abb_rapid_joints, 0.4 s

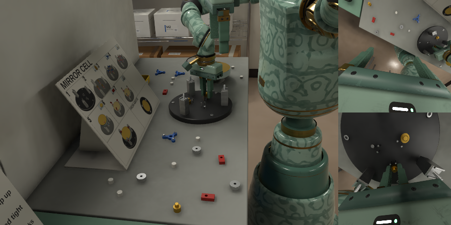R joints 82 21 -100 116 -138 99 21, 338 -39 42, 0 0 -100, 72 -70 0, 17. L joints 145 64 -111 119 164 -125 98, 352 297 343, 0 0 -100, 0 -100 0, 110. Torso joints 369. Base. Camera 494 1086 587, -1 -88 -48, -100 5 -8
T_ROB_R: MoveAbsJ [82.5,20.8,-99.8,116.1,-137.7,99.2,21.2], vmax, fine, tool0;
T_ROB_R: g_MoveTo 16.9;
T_ROB_L: MoveAbsJ [145.1,63.9,-111.4,119.5,163.7,-125.2,98.3], vmax, fine, tool0;
T_ROB_L: g_MoveTo 110.0;
Set_torso [369.1];
Set_base [0.0,0.0,0.0];

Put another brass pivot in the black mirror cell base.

T_ROB_R: MoveAbsJ [81.6,20.8,-100.5,115.1,-138.5,98.3,21.1], vmax, fine, tool0;
T_ROB_R: g_MoveTo 0.0;
T_ROB_L: MoveAbsJ [145.0,63.9,-111.4,119.4,163.7,-125.2,98.3], vmax, fine, tool0;
